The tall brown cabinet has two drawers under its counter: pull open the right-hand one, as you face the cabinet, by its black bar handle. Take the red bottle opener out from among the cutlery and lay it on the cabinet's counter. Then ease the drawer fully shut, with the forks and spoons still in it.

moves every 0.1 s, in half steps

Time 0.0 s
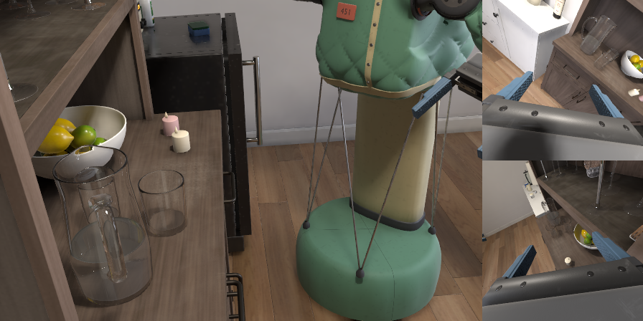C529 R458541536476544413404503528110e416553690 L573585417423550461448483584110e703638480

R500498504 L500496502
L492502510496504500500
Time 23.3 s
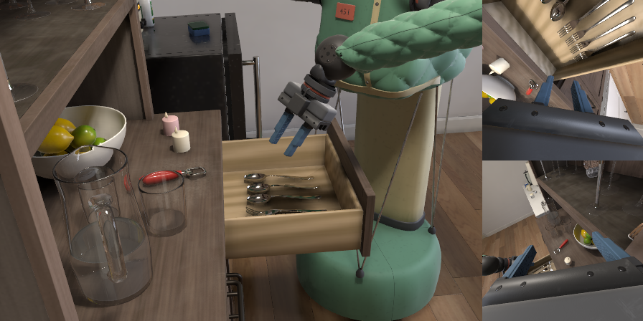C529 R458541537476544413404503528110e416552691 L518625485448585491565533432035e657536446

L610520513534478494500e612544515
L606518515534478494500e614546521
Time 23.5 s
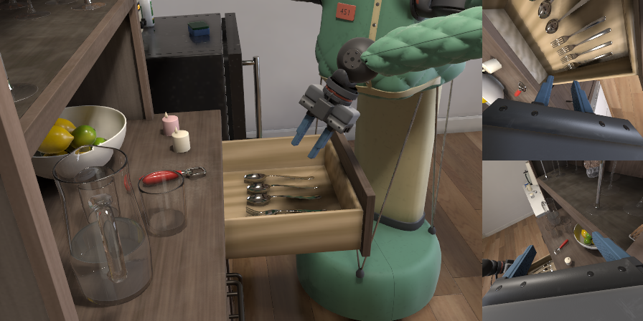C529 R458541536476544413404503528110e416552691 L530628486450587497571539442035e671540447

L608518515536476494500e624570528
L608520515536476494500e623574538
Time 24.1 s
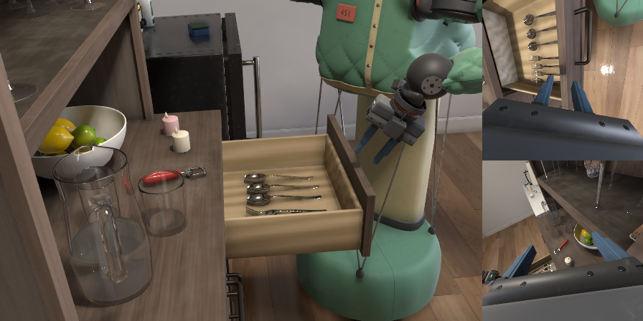C529 R458541536476544413404503528110e416553690 L565636492454587520585550481035e712561463

L569564545532480494500
L551578553530482494500
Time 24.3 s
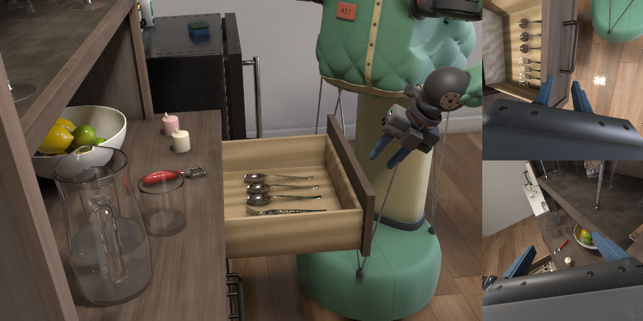C529 R459541536476544413404503528110e416553691 L573643496454585526587549494035e719566468

L535582556520486496500
L525584556510492498500
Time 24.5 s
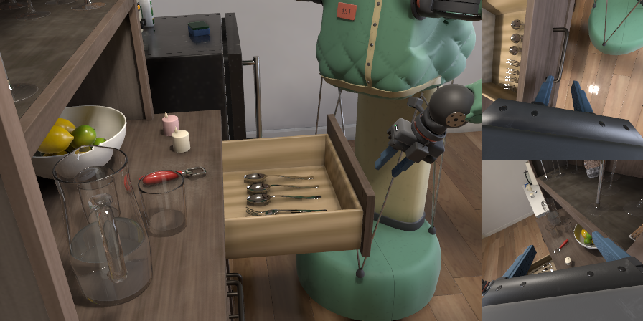C529 R458541536476544413404503528110e416553690 L577652502454583531588548503035e721568470

L513576550e466508474
L500564538
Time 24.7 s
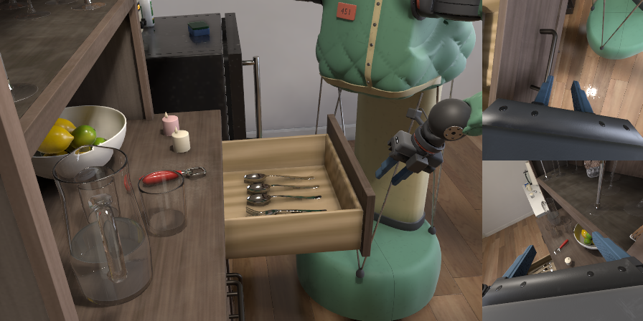C529 R458541536476544413404503528110e416553690 L579661507454583532588547505035e719570468

L490546526
L488530516e464512474
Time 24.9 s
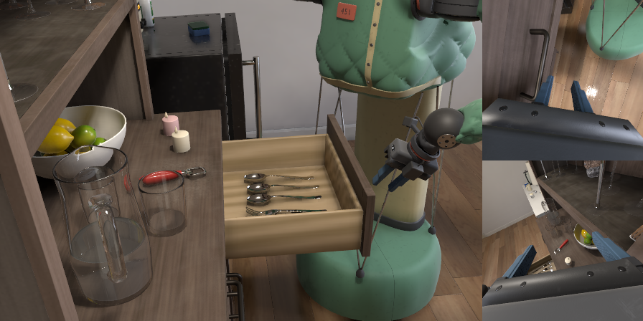C529 R458541536476544413404503528110e416553690 L578667510454583532588547505035e714570465

L492512508e478514486
L498502504
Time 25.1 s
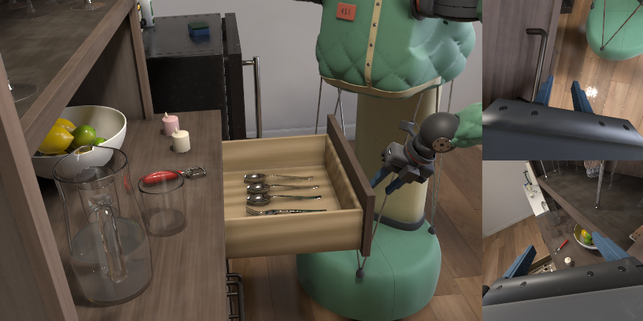C529 R458541536476544413404503528110e416553690 L577669511454583532588547505035e713572463

hold
R502498502
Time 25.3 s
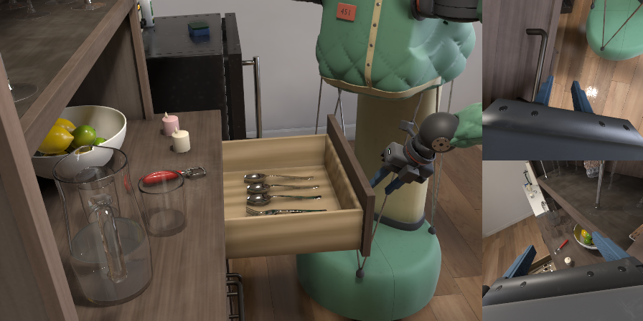C529 R458541536476544413404503528110e416553690 L577669511454583532588547505035e713572463

hold
R500498502
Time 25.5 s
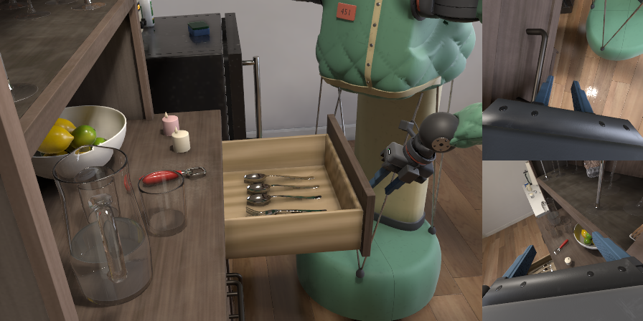C529 R458541536476544413404503528110e416553690 L576669511454583532588547505035e713572463

L498498502
hold
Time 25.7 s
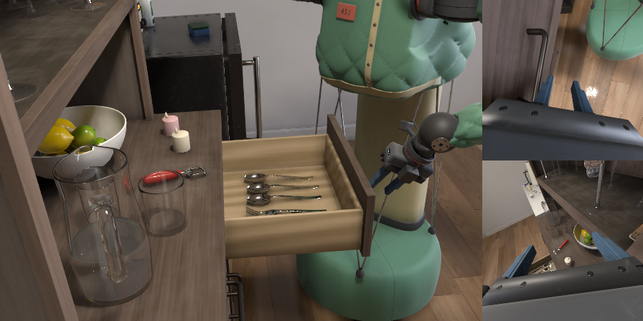C529 R458541536476544413404503528110e416553690 L576669511454583532588547505035e712572463

hold
hold
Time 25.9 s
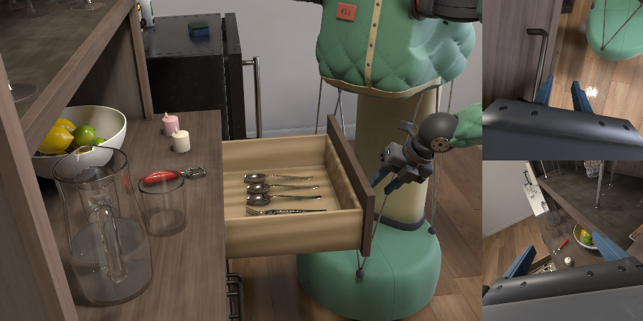C529 R458541536476544413404503528110e416553690 L576669511454583532588547505035e712572463

L490498500
L476498500e468506478
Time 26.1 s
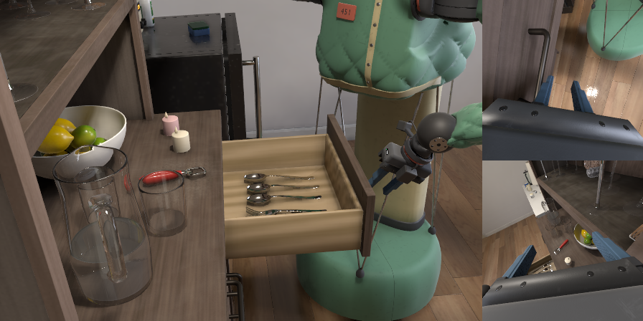C529 R458541536476544413404503528110e416553690 L575669511454583532588547505035e711572462

L462498500e450512471
L450498499e438508463
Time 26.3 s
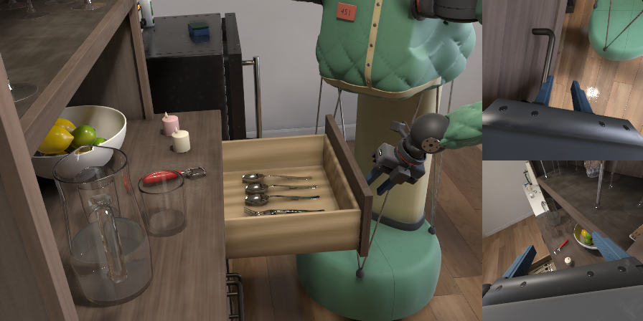C529 R459541536476544413404503528110e416553690 L570670511454583532588547505035e707573460

L432496497500500500500
L416496497
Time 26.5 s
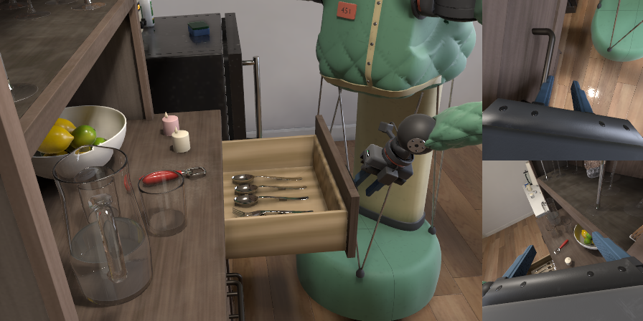C529 R459541536476544413404503528110e416552690 L562670510454583532588547505035e699574455

L406496495
L402496495e381502454
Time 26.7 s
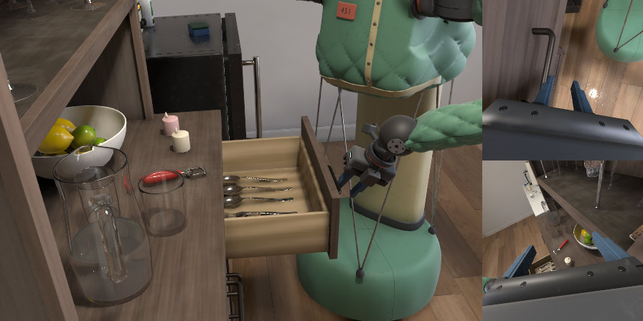C529 R458541536476544414404503528110e416552690 L552670510454583532588547505035e688574450

L398494495e379498458
L398494495e384502466
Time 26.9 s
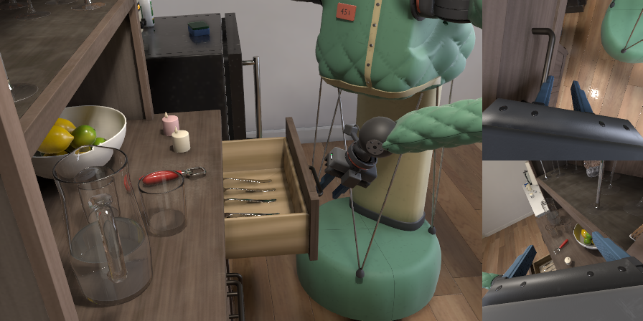C529 R458541536476544414404503528110e416553690 L541670509455583532588546505034e675574446

L398494495e386502471
R502498502 L402494497e390504479
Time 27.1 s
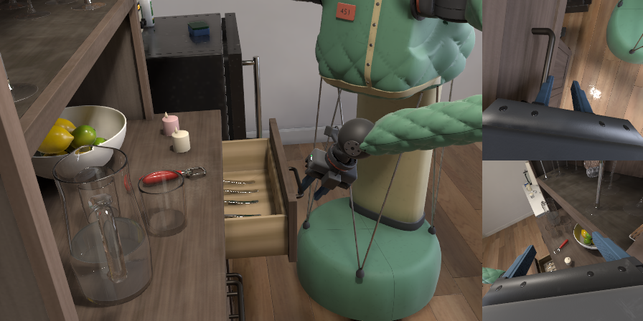C529 R458541536476544414404503528110e416553690 L530670509455583532589546505034e663574443

L400492497e392502483
L400492497e396502487
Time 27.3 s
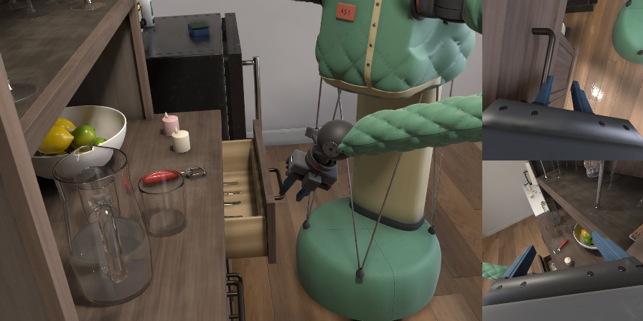C529 R458541536476544414404503528110e416553690 L519670508455583532589546505034e651575441

L408492497e404502493
L416492499
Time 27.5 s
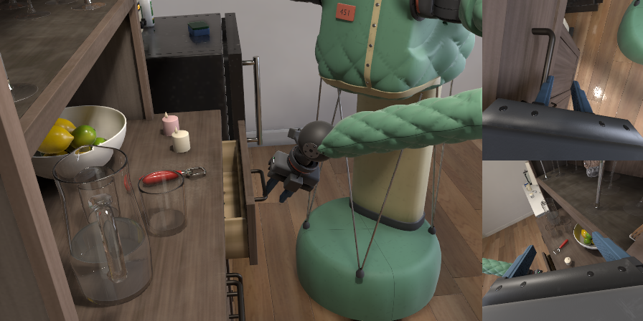C529 R458541536476544413404503528110e416553690 L509670507455583532589546505034e641574440

L428492499
L442492499
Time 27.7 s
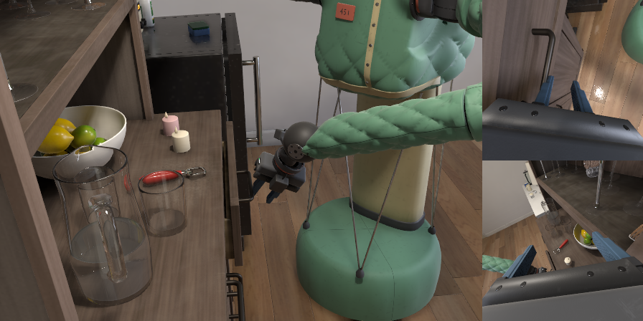C529 R458541536476544413404503528110e416552691 L502670507455583532589546505034e634575440

L456492501
L468492500
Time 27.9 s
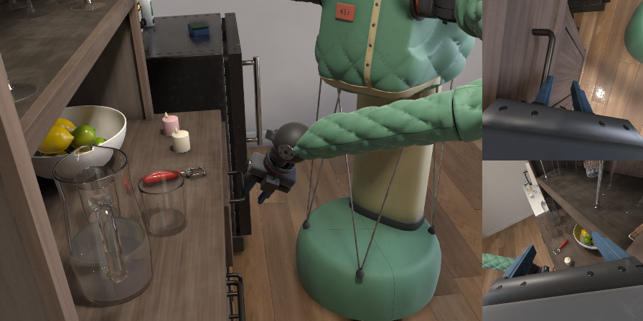C529 R458541536476544413404503528110e416552691 L498670507455583532589546505034e629575440

L478492502
L484492502
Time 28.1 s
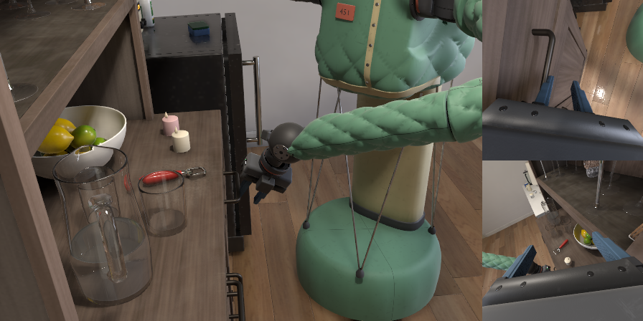C529 R458541536476544413404503528110e416552691 L496670507455583532589546505034e627576441

L490492502
L494492502
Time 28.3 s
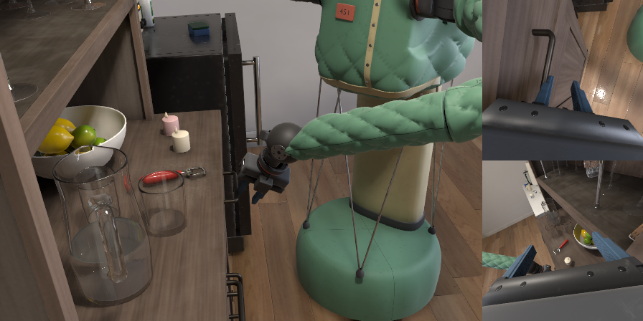C529 R458541536476544413404503528110e416552691 L495670507455583532589546505034e626576441

L496492502
L496492502
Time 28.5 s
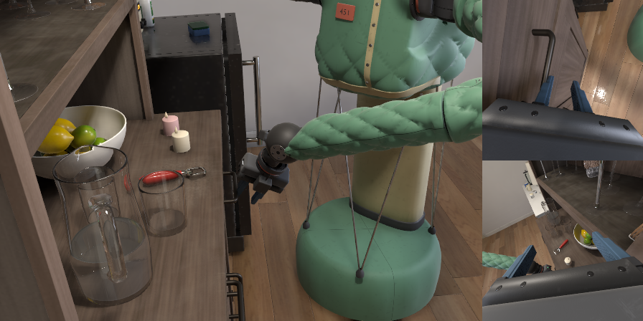C529 R458541536476544413404503528110e416552691 L494670507455583532588546505034e625576441

L496492502
hold
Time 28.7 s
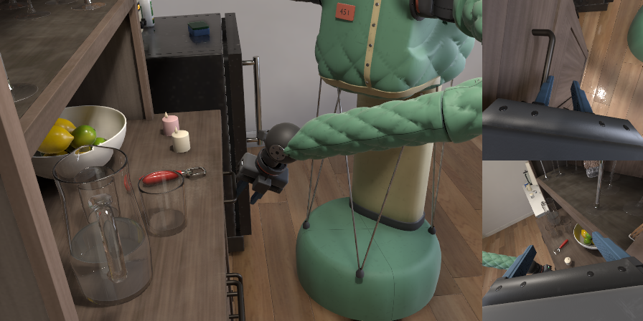C529 R458541536476544413404503528110e416552691 L494670507455583532588546505034e625576441

L498492502
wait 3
L498492502
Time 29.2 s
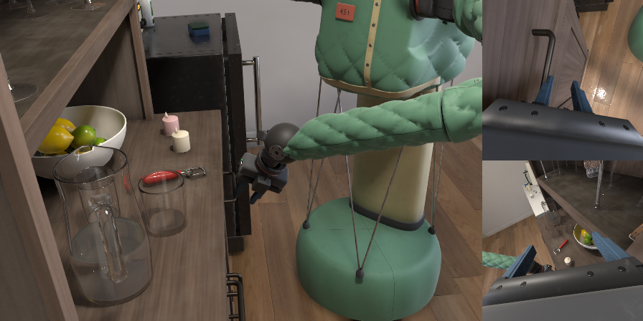C529 R458541536476544413404503528110e416552691 L494670507455583532588546505034e625576441

hold
hold
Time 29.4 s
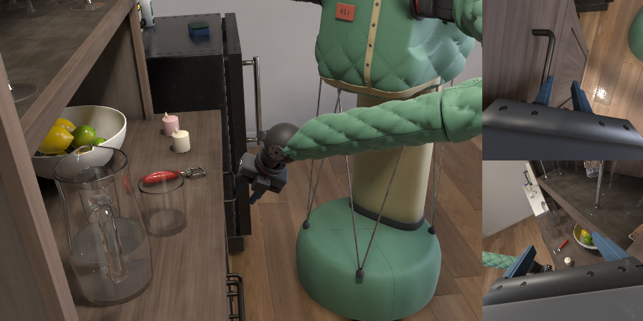C529 R458541536476544413404503528110e416552691 L493670507454583532588546505034e625576441

hold
L498492502
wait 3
L498492502
hold
L496492502
hold
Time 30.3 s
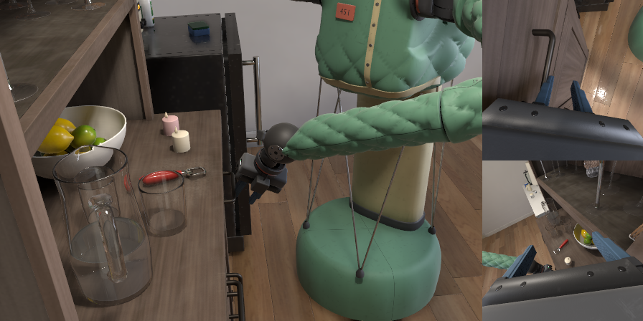C529 R458541536476544413404503528110e416552691 L493670507455583532588546505034e624576441

hold
L518486504500502502514e512490498
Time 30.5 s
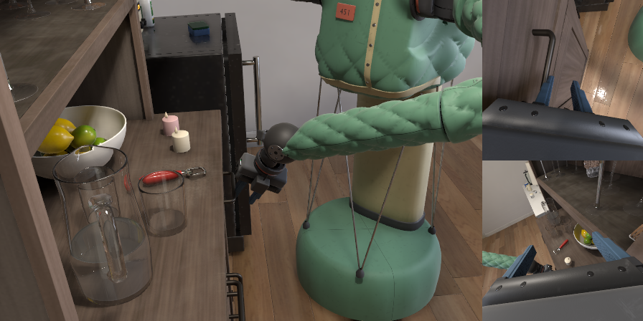C529 R458541536476544413404503528110e416553691 L493670507454583532588546505035e624576441

L544478503500500500540
L572472503500500500540
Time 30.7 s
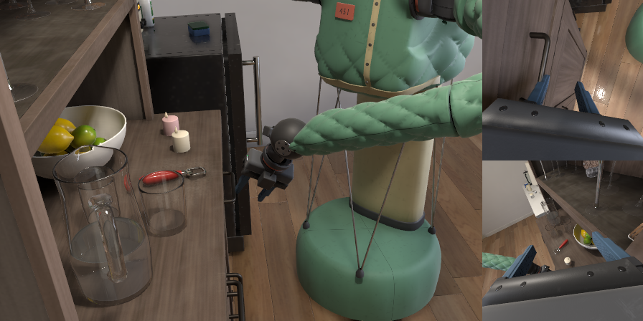C529 R458541536476544413404503528110e416552691 L499667507455583532588546505061e628573440

L588466505500500500540
L592462505500500500538
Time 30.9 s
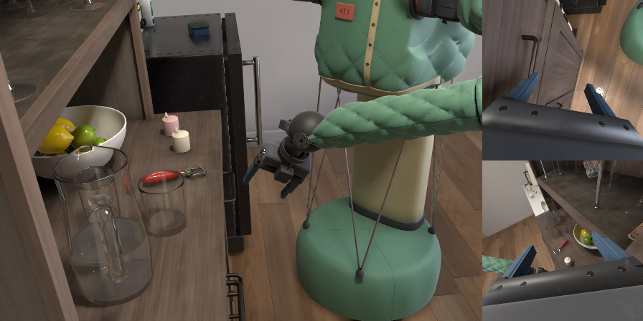C529 R458541536476544413404503528110e416552691 L509663508454583532588547505100e638572440

R504496500e498506492 L588464507e580480505
Re498506494 L570470505
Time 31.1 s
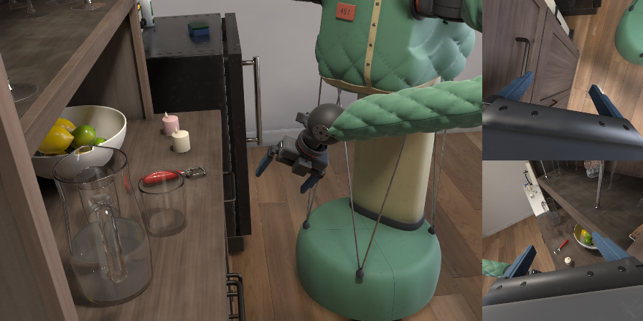C529 R458541536476544413404503528110e416553690 L518659508454583532588547505110e648570441

L548476503
L528488504
